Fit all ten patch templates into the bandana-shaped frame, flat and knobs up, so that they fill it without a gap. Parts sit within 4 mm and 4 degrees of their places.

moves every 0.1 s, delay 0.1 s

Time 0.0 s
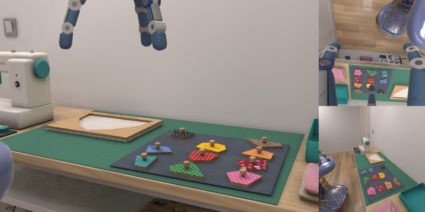C512 R491507381500600500438500578142t500418647i571541647m429541647e412425377

hold
B502499502
B507498506
B514496512
B521495518
B527493524
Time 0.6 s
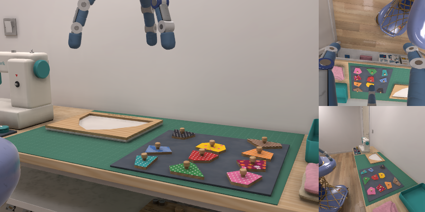C512 R496507387500600500435500576142t500418647i571541647m429541647e417425380

B532492529
B538490534
B542489537
B545489540
B547489542
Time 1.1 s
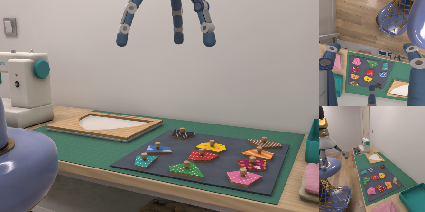C512 R512507409500600500426500567142t500418647i571541647m429541647e435425392

B548489543
B548488542
B547488541
B544489540
B540490536
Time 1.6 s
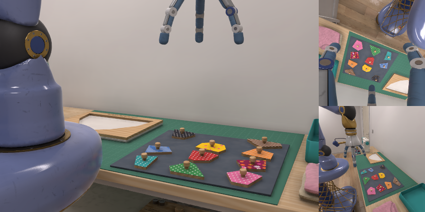C512 R527507439500600500416500555142t500418647i571541647m429541647e453425410

B536491532
B531492528
B525493522
B518495516
B511497510
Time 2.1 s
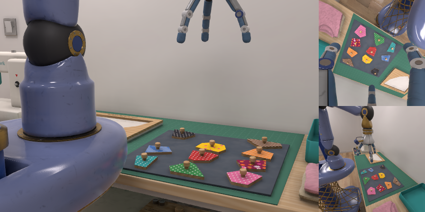C512 R534507458500600500411500546142t500418647i571541647m429541647e463425423

hold
hold
R500500500
R504505504
R509510509
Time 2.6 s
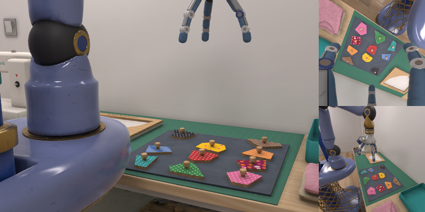C512 R535508460500600500411500546142t500418647i571541647m429541647e465425425

R514516514
R518521517
R521526520
R523528523
R524529524
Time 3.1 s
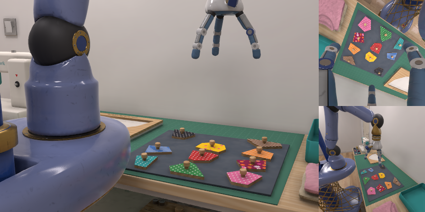C512 R545520470499600500411499546142t500418647i571541647m429541647e474429442

R524529522501501499500
R524528521
R523527521
R521524520
R518520517
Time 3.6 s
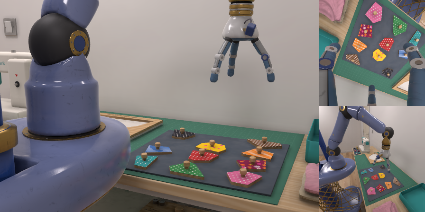C512 R557534481499600500411499546142t500418647i571541647m429541647e487439457

R513515512
R509511509
hold
R502501501
hold
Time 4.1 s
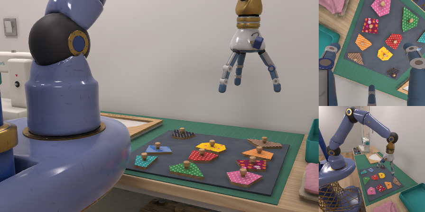C512 R562539485500600500411500546142t500418647i571541647m429541647e492443461

R500500500
hold
hold
R500499500
R500499501
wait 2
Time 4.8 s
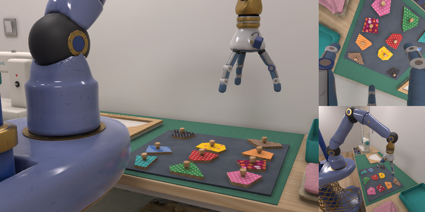C512 R562539485500600500411500546142t500418647i571541647m429541647e491443461

hold
R504505503t500505500i495497500m505497500
R508510508499500500500t500511500i490495500m509495500
R512516513t500512500i490494500m510494500
R514521515t500510500i491495500m509495500
R516526518t500507500i491495500m509495500e517525517
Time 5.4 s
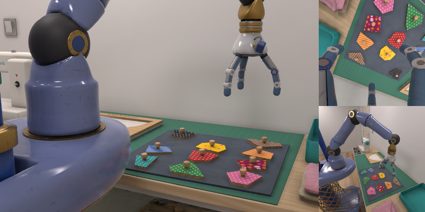C512 R566544489500600499411500546125t500429647i561535647m439535647e497449465

R518529520t500505500i491495500m509495500
R519530522t500505500i491495500m509495500
R521529522t500506500i491495500m509495500
R521528521501501500500t500507500i491494500m509495500
R519528520t500508500i491494500m510494500
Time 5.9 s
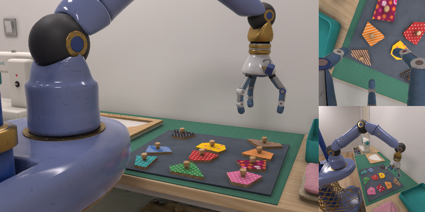C512 R576560500499600499412500547100t500439647i548528647m451528647e508467473

R516525518t500508500i490494500m510494500
R512521517t500508500i490494500m510494500
R509515513t500508500i489494500m510494500
R507510508t500508500i489494500m511494500
R504505504t500510500i494497500m510495500
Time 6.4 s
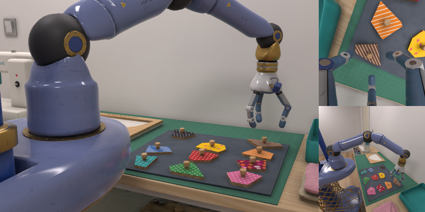C512 R583571509499600499412499547070t500451647i534519647m465520647e515481476

Rt500512500i495497500m505497500
Rt500512500i496498500m503498500
Rt500503499i497499499m503498499
Rt500509497i486492495m513492495
R500500500t500504500i497498500m503498500
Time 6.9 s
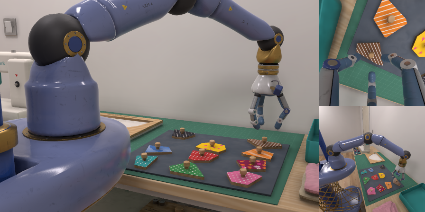C512 R584572509499600500412500547049t500464647i527516647m474515647e515482476

R500503500t500509501i497498501m503498501
R500508499t500507501i501501502m499501502
R501513499500500499500t500508498i489493496m511494496
R501517499t500502500i498499500m502499500
R502518500t500504499i495497498m505497498
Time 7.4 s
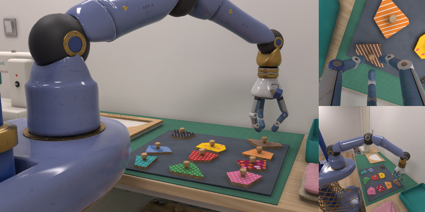C512 R584576509500600500412500547027t500476646i518510645m483510645e516484476

R502517500t500514495i487492493m513492493
R501513500t500501500i500500501m499500500
R501509500i505503503m494503503
Ri510507505m489507505
hold
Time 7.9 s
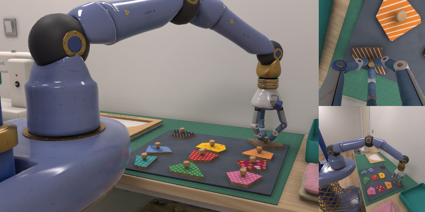C512 R584584509500600500412500547024t500478646i516509646m483509645e517489476

Ri502502501m498502501
Rt500500501
R500500501t500502501i497498500m502499500
R500499501t500504501i495497500m505497500
R500498500t500505500i495496500e497499503
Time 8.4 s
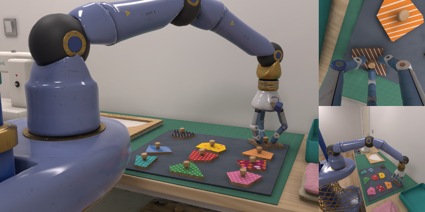C512 R585584509500600500412500547027t500478647i518511647m481511647e517489476

Rt500506500i495497500m505497500
R499499500t500506500i495497500m505497500
Rt500506500i494497500m505497500
Rt500506500i494497500m505497500
Rt500501499i498499499m503498499
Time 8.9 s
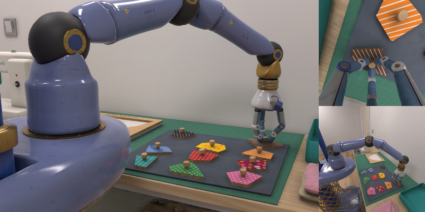C512 R584583509500600500412500547013t500486648i512507648m487508648e517488477

Rt500507496i491495494m508495495
Rt500513493i484490489m516491490
Rt500518490i479488485m521488486
Rt500517491
Ri480488487
R500498500t500515492
